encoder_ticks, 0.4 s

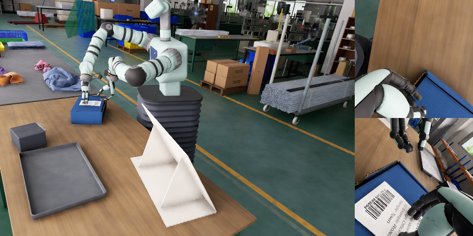R joints 113 22 -130 82 11 16 94, 496 57 891, 0 2 -100, 20 98 2, 30, tips 12 17 104, 17 58 105, 3 60 105. L joints 69 62 -67 133 95 -100 -77, 424 155 954, 78 -19 -59, 58 -15 80, 10, tips 13 -28 104, 18 -51 105, 3 -51 105. Torso joints 261. Base. Camera 479 1553 1462, -32 -86 -40, -95 30 10
3338,2293,567,2978,2167,2231,3112,30,12,17,104,17,58,105,3,60,105,2834,2754,1290,3557,3131,908,1167,10,13,-28,104,18,-51,105,3,-51,105,261,0,0,2048

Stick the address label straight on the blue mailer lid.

3329,2294,572,2978,2168,2225,3109,35,13,14,105,17,62,105,3,62,105,2835,2753,1290,3556,3132,908,1167,10,14,-29,104,18,-52,105,3,-51,105,261,0,0,2048
